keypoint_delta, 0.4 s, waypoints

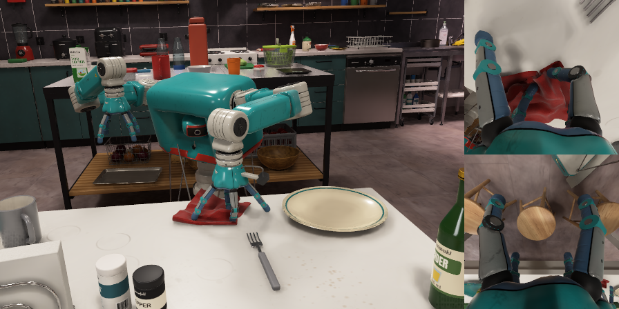R -376 324 1242, 0 100 0, 78 0 -62, 126, tips 0 -73 123, 72 0 123, 0 72 123, -72 0 123. L -15 415 833, 0 100 0, 19 0 -98, 25, tips 0 20 120, 86 0 117, 0 -18 120, -84 0 117. Camera 426, -1 31 95, 100 3 0

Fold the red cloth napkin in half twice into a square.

R500500500 L506503500509500499492500504t500502502i507500496m500498502r494500496
